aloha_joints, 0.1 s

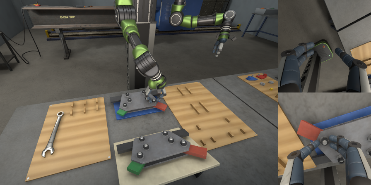R joints -3 24 52 40 -70 92, 601 -136 51, -1 -3 -100, -21 -98 3, 24, tips 0 -21 144, 12 20 146, -12 20 146. L joints 52 -6 108 40 -97 101, 349 452 164, -1 0 -100, 83 -56 0, 55, tips 0 37 146, 12 -35 146, -12 -36 146. Torso joints 843. Base. Camera 1085 -386 537, -73 24 -63, 29 96 4
[0.913, -0.100, 1.886, 0.701, -1.702, 1.756, 0.44, 0.000, 0.037, 0.146, 0.012, -0.035, 0.146, -0.012, -0.036, 0.146, -0.044, 0.411, 0.905, 0.691, -1.216, 1.607, 0.19, 0.000, -0.021, 0.144, 0.012, 0.020, 0.146, -0.012, 0.020, 0.146, 0.843, 0.000, 0.000, 0.000]

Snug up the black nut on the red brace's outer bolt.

[0.911, -0.099, 1.886, 0.701, -1.701, 1.757, 0.44, 0.000, 0.037, 0.146, 0.012, -0.035, 0.146, -0.012, -0.036, 0.146, -0.044, 0.414, 0.901, 0.692, -1.215, 1.606, 0.22, 0.000, -0.023, 0.146, 0.012, 0.023, 0.146, -0.012, 0.022, 0.147, 0.843, 0.000, 0.000, 0.000]
